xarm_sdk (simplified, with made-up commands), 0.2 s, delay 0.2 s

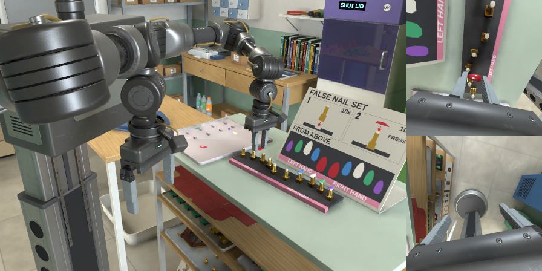R 362 -135 1097, 0 0 -100, 0 -100 0, 110. L 359 491 935, 0 0 -100, -46 -89 0, 31. Base. Camera 754 -617 1489, -45 80 -40, 87 49 -1
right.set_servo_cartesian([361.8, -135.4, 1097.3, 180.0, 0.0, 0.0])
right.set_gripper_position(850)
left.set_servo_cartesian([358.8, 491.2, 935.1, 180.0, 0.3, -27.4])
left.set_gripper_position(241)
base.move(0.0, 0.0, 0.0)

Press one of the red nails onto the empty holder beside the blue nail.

right.set_servo_cartesian([361.9, -135.4, 1097.2, 180.0, 0.0, 0.0])
left.set_servo_cartesian([454.8, 442.0, 934.1, 180.0, 0.0, -23.4])
left.set_gripper_position(196)
base.move(0.2, 0.0, 0.0)
